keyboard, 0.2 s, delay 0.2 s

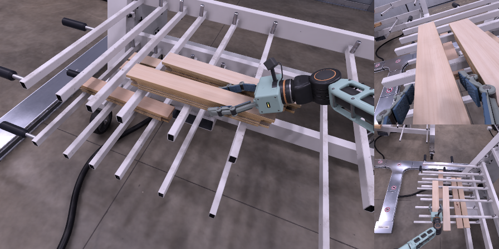R 131 486 530, -81 50 31, 36 1 93, 90. Camera 744, 5 75 66, 100 -7 0

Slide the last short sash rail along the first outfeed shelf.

> a4 r22 k1 e1 l1
